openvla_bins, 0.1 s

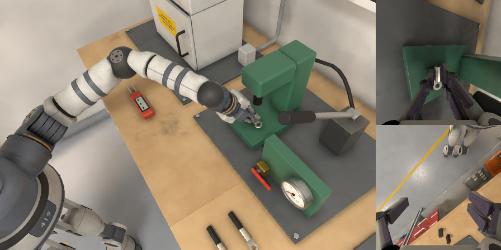R -236 338 367, 13 59 79, 25 -80 55, 120. L 198 -28 836, 61 21 77, 62 -73 -29, 14. Camera 738, -13 -59 -79

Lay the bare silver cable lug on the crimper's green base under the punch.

128 128 128 128 128 128 255 125 127 124 128 128 128 55
